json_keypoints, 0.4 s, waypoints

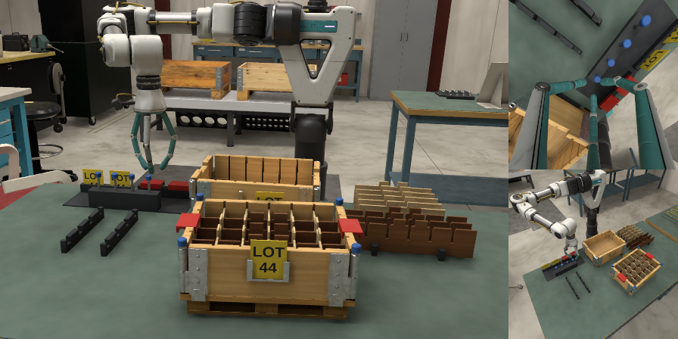R 373 -406 122, 0 1 -100, -99 -13 0, 32, tips 0 -22 200, 20 11 199, -19 12 200. Base. Camera 1520 -5 507, -94 -11 -31, -13 99 2
{"arm": {"points": [372.9, -406.5, 241.8, 399.0, -402.1, 121.9, 347.3, -409.0, 121.7], "thumb": [0.0, -22.3, 199.7], "index": [19.8, 11.1, 199.4], "middle": [-19.2, 11.6, 199.6]}, "base": [0.0, 0.0, 0.000]}

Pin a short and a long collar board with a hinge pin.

{"arm": {"points": [372.0, -417.6, 236.6, 398.0, -417.3, 116.6, 345.8, -417.4, 116.6], "thumb": [0.0, -22.5, 199.6], "index": [20.0, 11.0, 199.4], "middle": [-19.3, 11.6, 199.5]}}
